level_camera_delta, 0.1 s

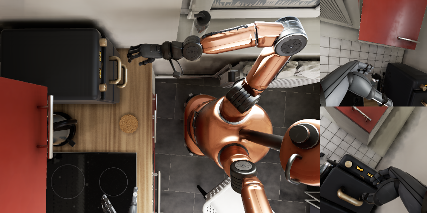R -111 839 190, -66 72 -22, -75 -62 21, 34, tips 12 16 104, 18 63 105, 3 63 105, -10 63 102. L -144 725 -262, -27 43 86, 95 23 18, 81, tips 13 10 103, 18 -89 104, 3 -89 105, -11 -90 102. Camera 1191, -2 100 3, 100 2 0

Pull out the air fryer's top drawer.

R479527502508487495501t500500500i500500500m500500500r500500500 L500500500
